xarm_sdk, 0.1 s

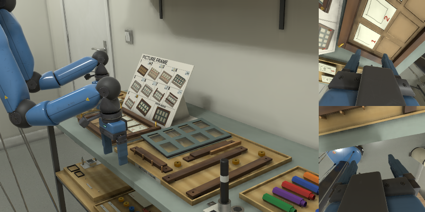R 442 -394 941, 0 0 -100, 36 -93 0, 94. L 459 224 920, 0 0 -100, -79 -61 0, 64. Base. Camera 365 -1520 1470, 19 93 -31, 97 -22 -5
right.set_servo_cartesian([441.9, -393.9, 941.0, -180.0, -0.2, 21.4])
right.set_gripper_position(850)
left.set_servo_cartesian([459.3, 224.4, 919.6, 179.9, -0.2, -52.4])
left.set_gripper_position(582)
base.move(0.0, 0.0, 0.0)

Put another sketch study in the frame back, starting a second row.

right.set_servo_cartesian([442.0, -394.0, 940.9, -180.0, -0.2, 21.4])
left.set_servo_cartesian([453.8, 243.0, 919.4, 180.3, 0.1, -43.9])
base.move(0.1, 0.1, 0.0)
